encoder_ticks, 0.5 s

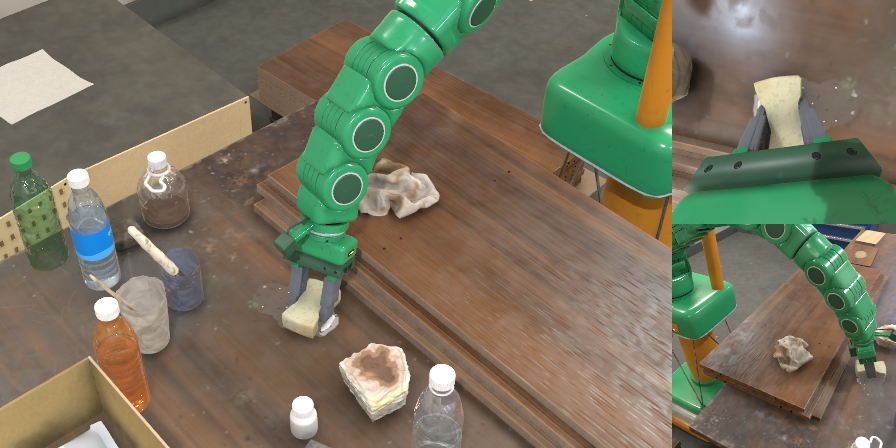R joints -72 20 -12 15 27 13 146, 49 823 17, -13 32 -94, 93 37 0, 41. Camera -768 1446 1138, 56 -47 -68, -65 -76 -2
1225,2277,1908,2220,2357,2200,3706,41

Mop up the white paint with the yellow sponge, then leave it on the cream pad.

1237,2280,1913,2215,2347,2204,3698,39
